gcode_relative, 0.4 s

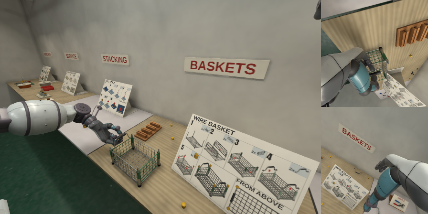R 600 -33 1483, 0 0 -100, 100 0 0, 119, tips 21 -13 152, 30 130 154, 6 130 155. L 538 547 986, 33 -94 2, 5 4 100, 5, tips 24 -40 133, 27 -76 136, 9 -54 93. Base. Head 36 25. Camera 216 54 1409, 73 54 -42, 59 -81 0

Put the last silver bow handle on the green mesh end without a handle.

T2 G91 G1 X-12.1 Y34.1 Z14.1 A0.0 B0.0 C0.0 S4.7
